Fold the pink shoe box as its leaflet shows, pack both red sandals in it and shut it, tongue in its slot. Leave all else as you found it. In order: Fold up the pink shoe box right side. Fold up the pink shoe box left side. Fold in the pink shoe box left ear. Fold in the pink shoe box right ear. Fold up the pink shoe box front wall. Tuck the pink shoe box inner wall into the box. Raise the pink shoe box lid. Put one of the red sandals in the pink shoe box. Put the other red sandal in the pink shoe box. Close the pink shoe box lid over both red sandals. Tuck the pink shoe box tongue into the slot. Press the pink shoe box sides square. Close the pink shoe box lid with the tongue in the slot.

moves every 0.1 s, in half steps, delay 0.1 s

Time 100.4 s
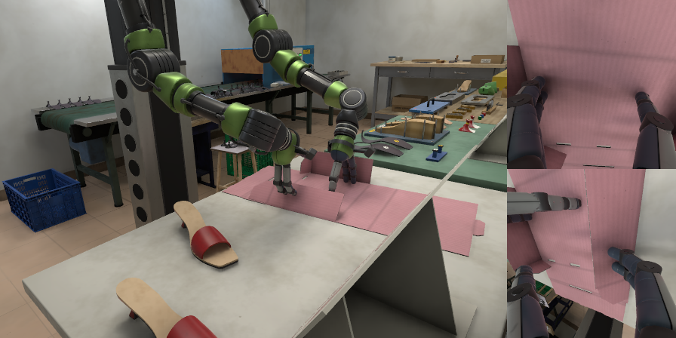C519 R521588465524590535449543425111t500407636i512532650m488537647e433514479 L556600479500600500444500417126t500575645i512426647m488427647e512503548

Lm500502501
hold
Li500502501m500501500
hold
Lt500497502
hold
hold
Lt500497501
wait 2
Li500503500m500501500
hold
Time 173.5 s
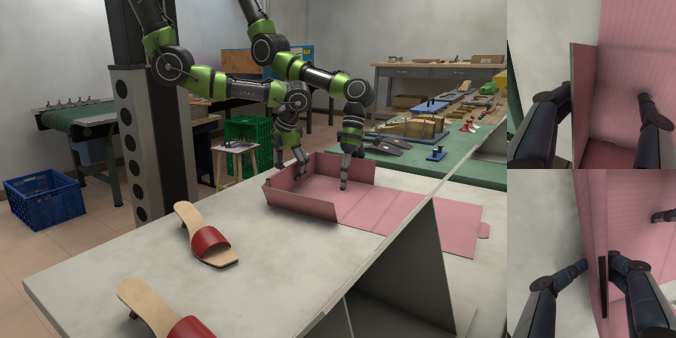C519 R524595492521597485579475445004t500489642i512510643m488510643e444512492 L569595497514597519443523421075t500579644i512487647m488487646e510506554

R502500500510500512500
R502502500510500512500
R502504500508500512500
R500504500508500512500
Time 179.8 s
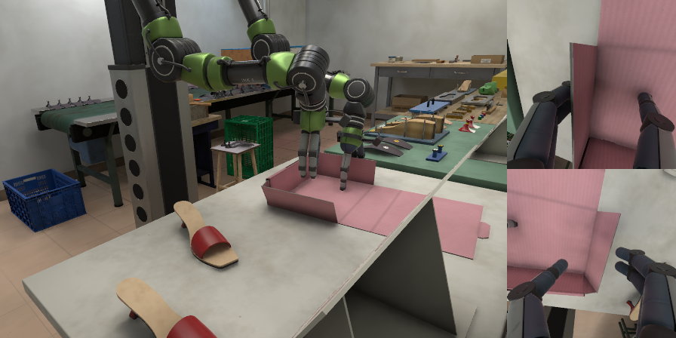C519 R530572445498600494465494407069t500456645i512543646m488542646e449508473 L569595497514597519443524421075t500579644i512487647m488487646e510506554

R506540464506534496500
R502554476504526496500
R500570488502516496500
R498576494
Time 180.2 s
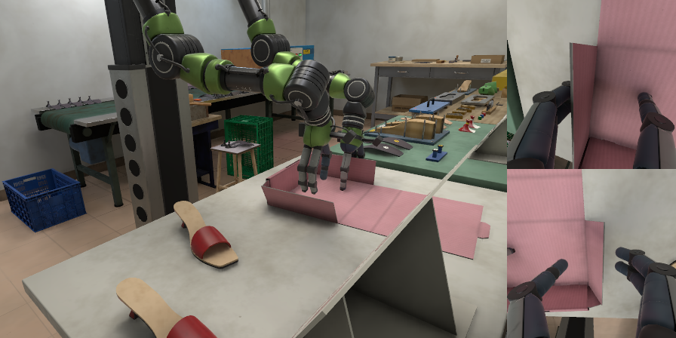C519 R532580438499600499445499417069t500456645i512543646m488542646e451506468 L569595497514597519443524421074t500578644i512487647m488487646e510506554

R496558498
hold
hold
R500500500
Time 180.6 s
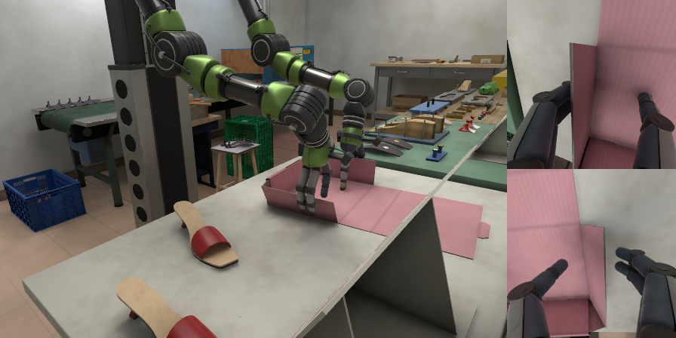C519 R531589437500600500443500418069t500456645i512543646m488542646e452505467 L569595497514597519443524421074t500578644i512487647m488487646e510506554

hold
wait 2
R500500502t500509500i500491500m500491500
Rt500512500i500488500m500488500
R502500504t500512500i500488500m500488500
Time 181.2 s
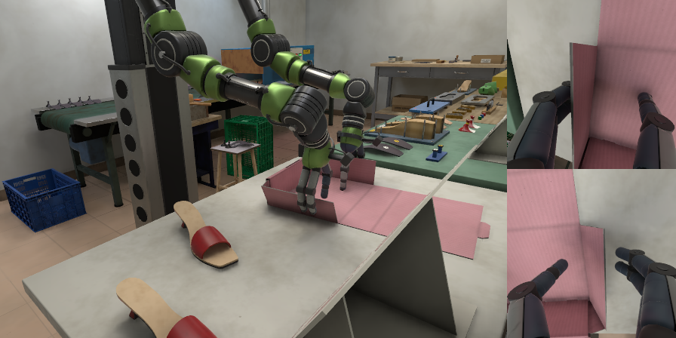C519 R531589437500600500443500418066t500458645i512541646m488541646e452504467 L569595497514597519443524421074t500578644i512487647m488487646e510506554

R502498504t500512500i500488500m500488500
R504498504t500512500i500488500m500488500
R504500504t500512500i500488500m500488500
R502500504t500508498i500494499m500494499
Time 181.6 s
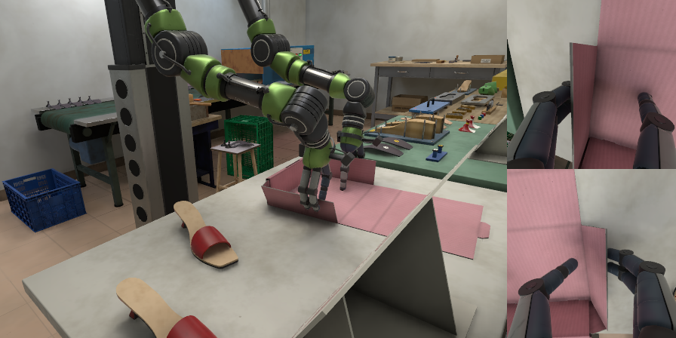C519 R532589438500600500443500418036t500473645i512526647m488526647e453504467 L569595497514597519443524421074t500578644i512487647m488487646e510506554

R502500506t500502500i500498500m500498500
R500498508t500506498i500494498m500494498
R502498508t500515494i500486495m500486495
Rt500524488i500478492m500478492
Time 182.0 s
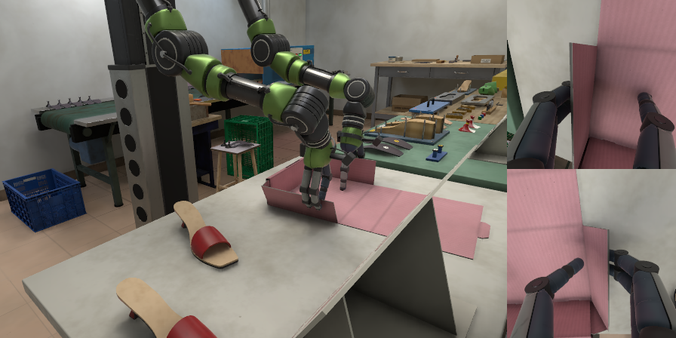C519 R532589438500600500443500418020t500483644i512520646m488520646e453504468 L569595497514597519443524421074t500578644i512487647m488487646e510506554

R502498506t500517492i500484494m500484494 Li500501499
R504498506t500487507i500507504m500507504
R504496508t500482509i500510505m500511505
Rt500480508i500511504m500512504
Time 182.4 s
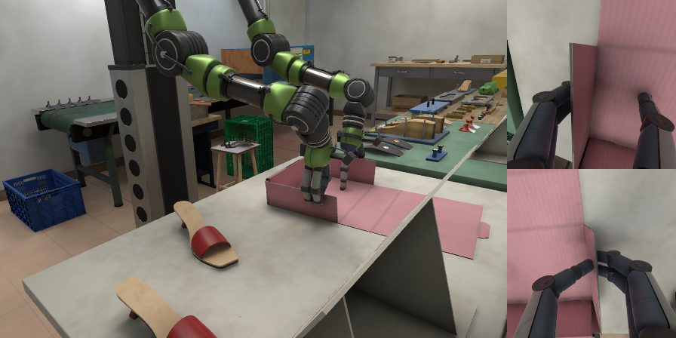C519 R533589439500600500443500418000t500494639i512511643m488510644e453504468 L569595497514597519443523421074t500578644i512487647m488487646e510506554

R502498504t500493502i500505501m500505501 Li500501500
R502498502t500501500i500500499m500500499
R502498504t500504498i500498499m500498499
Rt500503499
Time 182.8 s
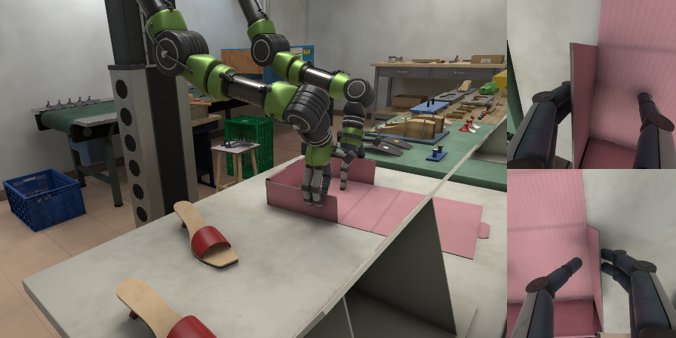C519 R533589440500600500443500418024t500478647i512520647m488520647e453504468 L569595497514597519443523421074t500578644i512487647m488487646e510506554

Ri500499500m500499500 Li500502500
hold
hold
Rt500505500i500495500m500495500
Li500501499
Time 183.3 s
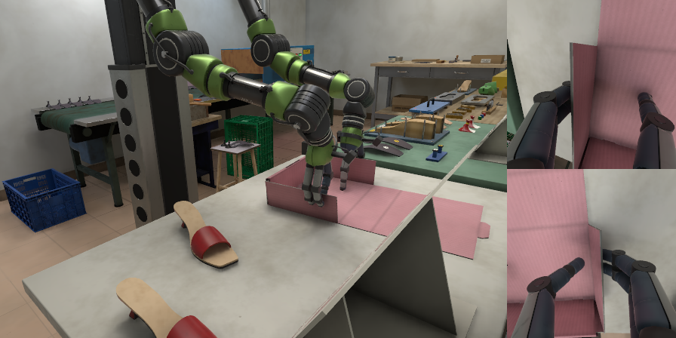C519 R534589440500600500443500418018t500482645i512518647m488518647e453504468 L569595497514597519443524421074t500578644i512487647m488487646e510506554

Rt500505500i500495500m500495500
Rt500505500i500501500m500501500 Li500501498
Rt500505500
Rt500505500
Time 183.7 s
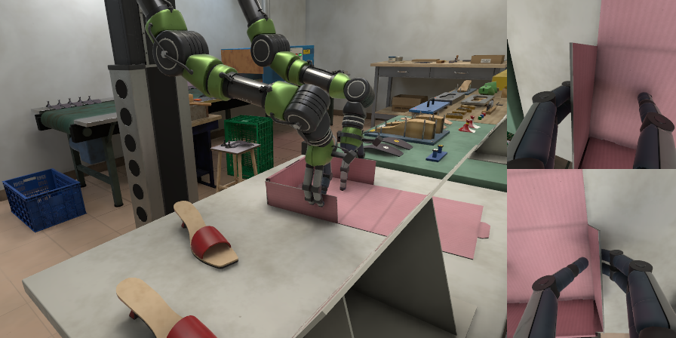C519 R534589440500600500443500418011t500489646i512517647m488517647e453504468 L569595497514597519443524421074t500578644i512487646m488487646e510506554

Rt500505500
Rt500501500i500498500m500499500
Rt500507496i500492497m500492497
Rt500517490i500483494m500483494
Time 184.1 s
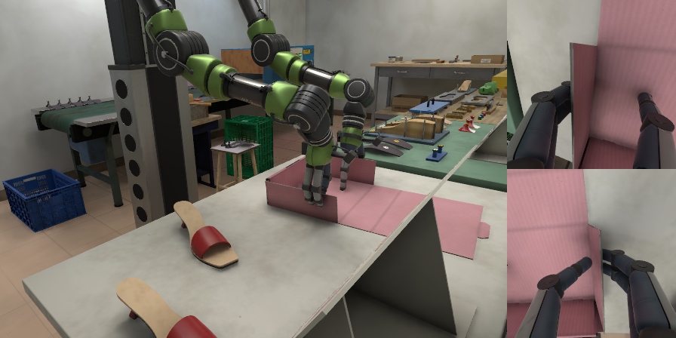C519 R534589440500600500443500418006t500493645i512516647m488516647e453504468 L569595497514597519443523421074t500578644i512487646m488487646e510506554

Rt500526482i500476489m500476489
Rt500523483i500477488m500477488
Rt500523484i500477488
Rt500522485m500477489
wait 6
L500480510504498498500
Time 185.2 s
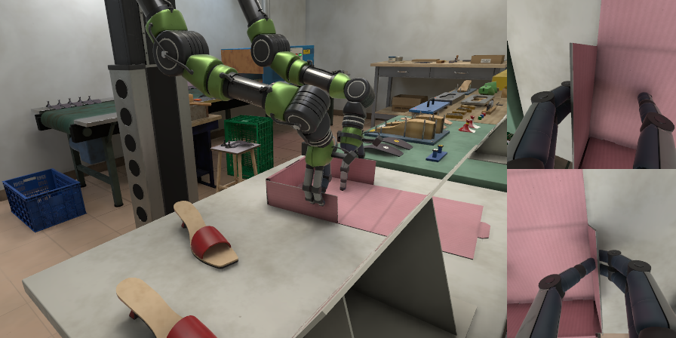C519 R534589440500600499443500418000t500499641i512512645m488512645e453504468 L569595497514597519443523421074t500578644i512487646m488487646e510506554

L504450514502496500500
L508422514498498502500i500500501
L508408512494502504500
L510412510494510504500
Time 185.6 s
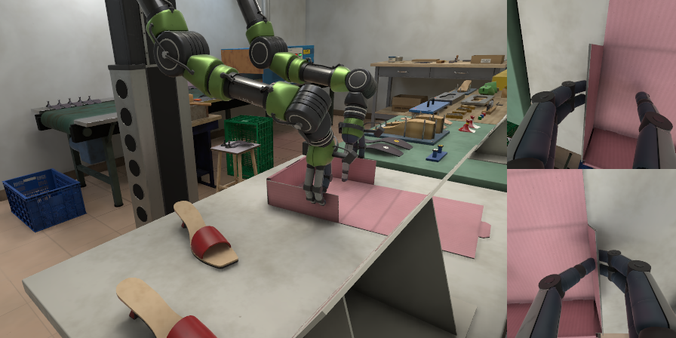C519 R534589440500600499443500418000t500499641i512512645m488512645e453504468 L570585499512598518444522420071t500576645i512487646m488487646e507509558

L512422510494518504500
L514440508498528500500
L514458510502536498500
L516470510504542496500
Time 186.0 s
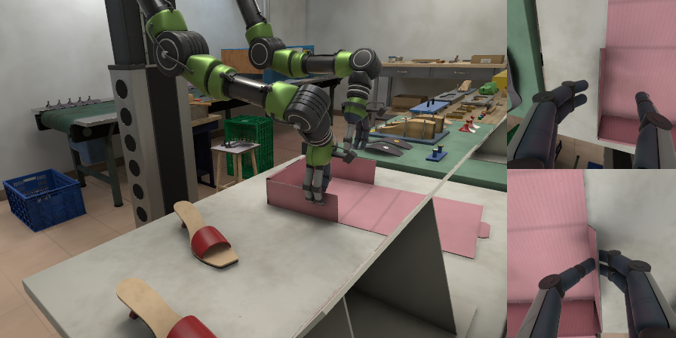C519 R534589440500600499443500418000t500499641i512512645m488512645e453504468 L573574501514598513433519429071t500575646i512487647m488487646e508509559

Rt500521486m500477488 L518476512504544494500
L520476512504544494500
L520478512504544494500
L522480512504544494500
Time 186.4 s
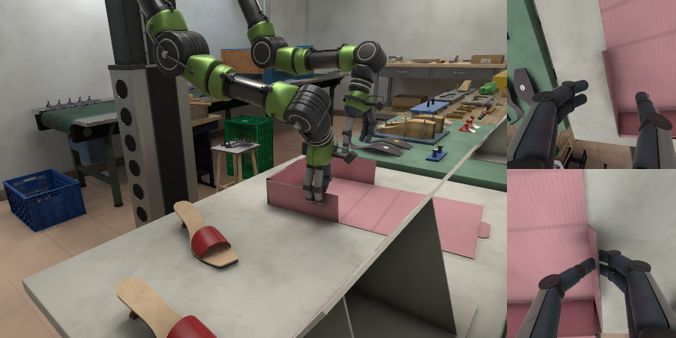C519 R534589440500600499443500418000t500499641i512512645m488512645e453504468 L576571502520597511419523446071t500575646i512487647m488487646e509508558

L524482512504544494500
L524484512504544492500
L524486510504544492500
L522490508504544492500
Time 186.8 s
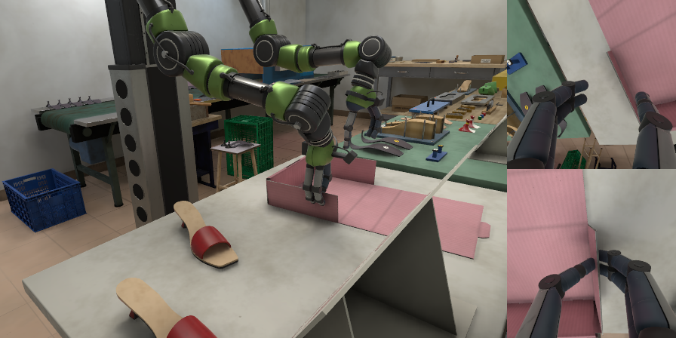C519 R534589440500600499443500418000t500499641i512512645m488512645e453504468 L580568504526596507409527469071t500575646i512487647m488487646e512507557

L522492506504544494500
L518496504502544492500
L514498504500544492500
L512500504498544490500
